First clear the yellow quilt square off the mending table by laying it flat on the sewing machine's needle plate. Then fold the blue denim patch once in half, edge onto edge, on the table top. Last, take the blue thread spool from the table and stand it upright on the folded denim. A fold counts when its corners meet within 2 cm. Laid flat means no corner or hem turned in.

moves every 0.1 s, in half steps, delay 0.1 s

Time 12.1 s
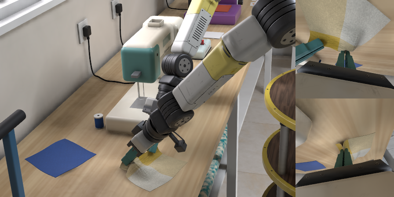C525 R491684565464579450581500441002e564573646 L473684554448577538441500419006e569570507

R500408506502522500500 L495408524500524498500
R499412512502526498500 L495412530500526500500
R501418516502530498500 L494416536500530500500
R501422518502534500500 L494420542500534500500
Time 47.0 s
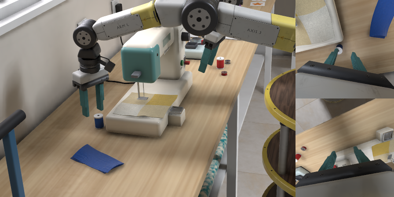C525 R543662663473595514455500411064e615527642 L445675613495600505428500430048e533591590

hold
hold
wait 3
L508500508500494500500
L513504517500490500500
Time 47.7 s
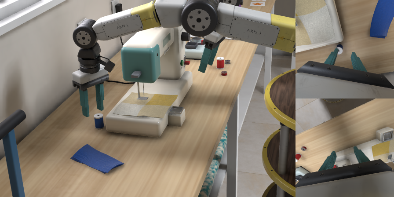C525 R543662663473595514455500411064e615527642 L445675613495600505428500431048e533592591

L515512525500488498500
L515520525500486498500
L511528518
L506532508500496500500
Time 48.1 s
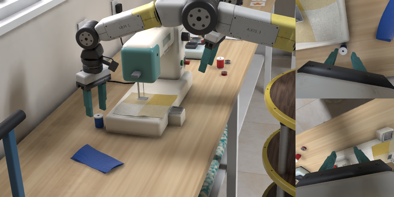C525 R543662663473595514455500411064e615527642 L447678617496600504435501424048e534592594

L504536500
L502534500
L504528500
L504518500
